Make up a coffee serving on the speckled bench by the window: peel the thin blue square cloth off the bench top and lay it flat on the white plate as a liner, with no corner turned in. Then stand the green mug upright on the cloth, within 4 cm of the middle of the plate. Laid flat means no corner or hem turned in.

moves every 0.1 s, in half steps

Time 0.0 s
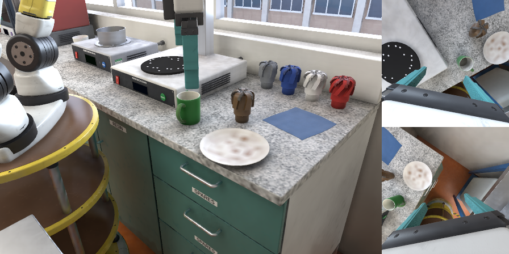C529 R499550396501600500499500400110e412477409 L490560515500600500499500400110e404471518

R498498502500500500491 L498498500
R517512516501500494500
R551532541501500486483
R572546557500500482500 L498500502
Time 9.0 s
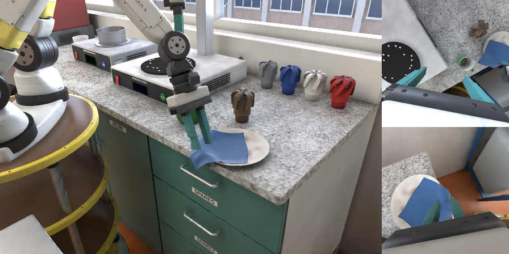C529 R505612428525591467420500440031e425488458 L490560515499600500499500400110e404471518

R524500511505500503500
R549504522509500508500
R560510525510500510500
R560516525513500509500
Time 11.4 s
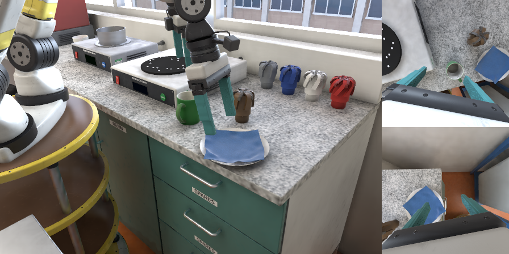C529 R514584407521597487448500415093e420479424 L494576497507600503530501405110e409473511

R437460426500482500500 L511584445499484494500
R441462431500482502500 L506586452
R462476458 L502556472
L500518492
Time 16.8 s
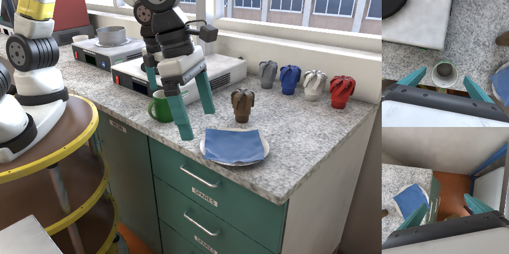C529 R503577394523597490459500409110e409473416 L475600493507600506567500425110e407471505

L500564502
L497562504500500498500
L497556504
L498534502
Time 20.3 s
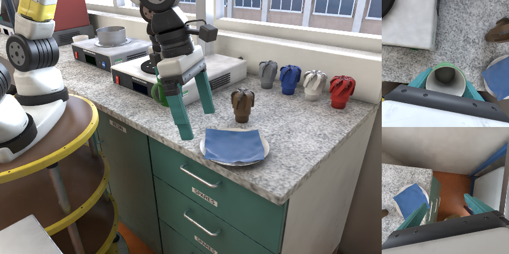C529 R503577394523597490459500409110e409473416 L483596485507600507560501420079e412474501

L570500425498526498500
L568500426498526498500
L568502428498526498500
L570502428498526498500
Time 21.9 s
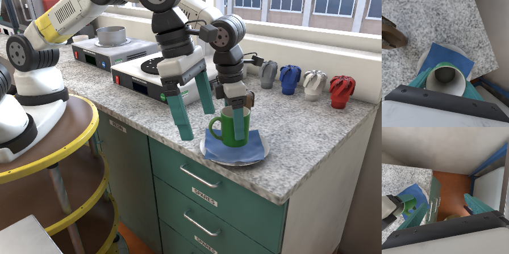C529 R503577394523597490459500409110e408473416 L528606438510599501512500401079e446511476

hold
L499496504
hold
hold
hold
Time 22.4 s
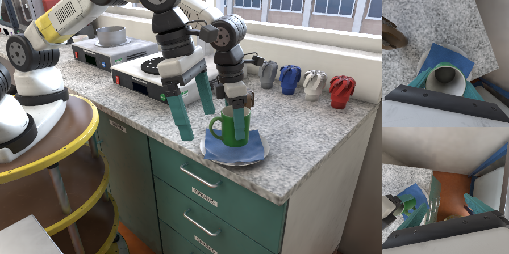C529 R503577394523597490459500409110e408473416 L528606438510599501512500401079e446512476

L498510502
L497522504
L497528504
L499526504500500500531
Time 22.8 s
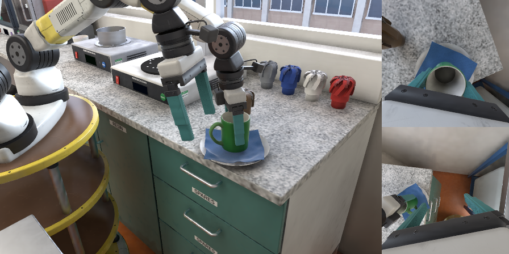C529 R503577394523597490459500409110e408473416 L528611438510599501512500401079e447513476

L497516504
hold
hold
L498500502
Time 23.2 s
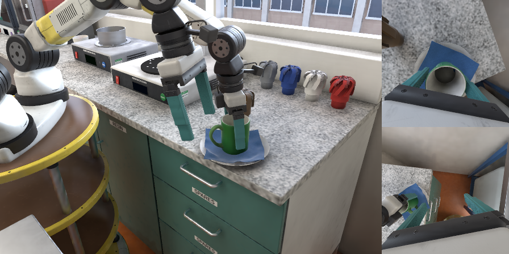C529 R503577394523597490459500409110e408473416 L528612438510599501512500401106e447514476

hold
hold
hold
L498450502
L498402502
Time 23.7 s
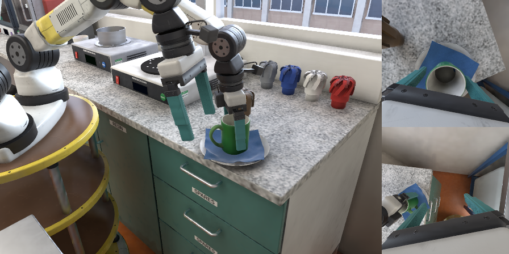C529 R503577394523597490459500409110e408473416 L528609438510600501512500401110e447513476

L493382503
L485392511
L468404528
L448420547
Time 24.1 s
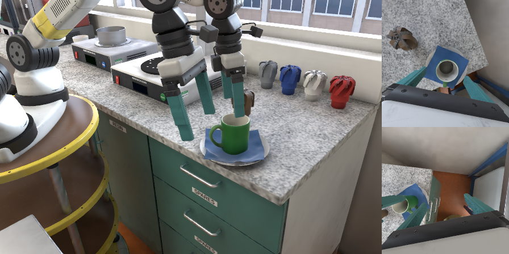C529 R503577394523597490459500409110e408473416 L525586441510599501512500401110e440502480

L432438562
L428458565
L450478543
hold
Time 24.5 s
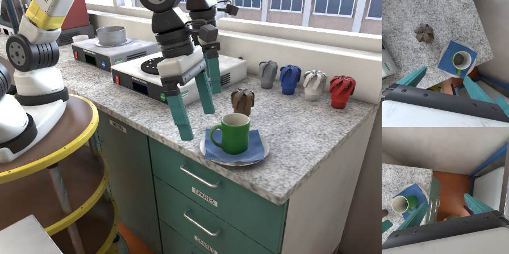C529 R502576394523597490459500409110e408473416 L512576452511599501512499401110e428486489

hold
hold
hold
hold
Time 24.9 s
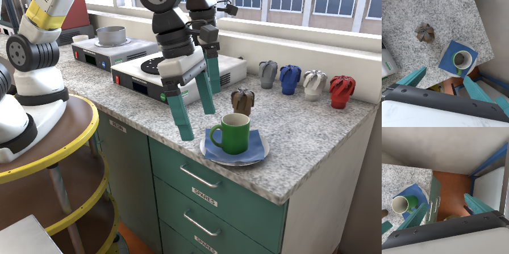C529 R503577394523597490459500409110e408473416 L512576452510599501512500401110e428487489

hold
hold
hold
hold
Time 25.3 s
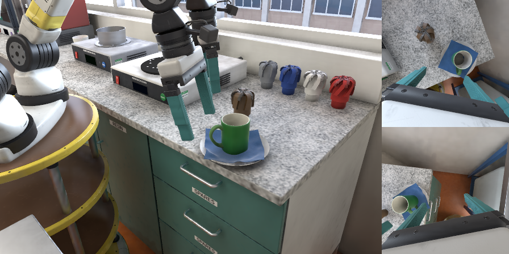C529 R503577394523597490459500409110e408473416 L512576452510599501512500401110e428487489

hold
hold
hold
hold
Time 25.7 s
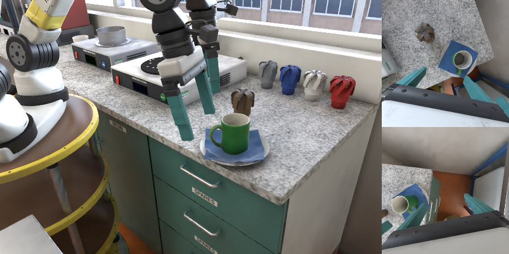C529 R503577394523597490459500409110e408473416 L512576452510599501512500401110e428487489

done
